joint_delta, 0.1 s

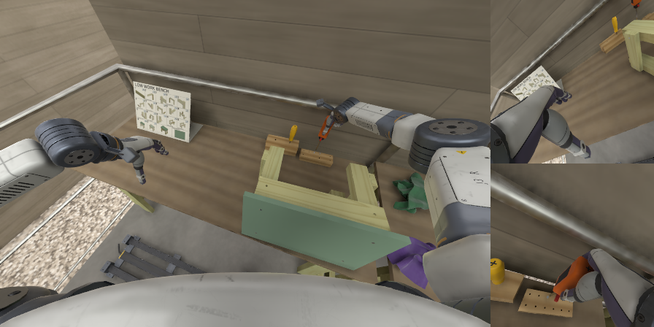R joints 84 35 -112 46 70 -38 65, 772 -408 220, 11 7 -99, 85 -53 5, 37, tips 14 19 128, 21 71 128, 2 70 130, -10 43 56, -22 41 51. L joints 29 79 -29 133 63 -67 37, 445 291 347, 0 0 -100, -97 26 0, 96, tips 15 13 123, 21 -106 124, 4 -106 126, -12 -107 121, -28 -105 102. Torso joints 820. Base. Head 0 52. Camera 126 0 765, 62 0 -79, 0 -100 0

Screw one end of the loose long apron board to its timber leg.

R498498500498498501503485t500517498i500491499m501489497r500500500l500500500 L499502500501500502500500i500500500l500500500 B500500500 E499500
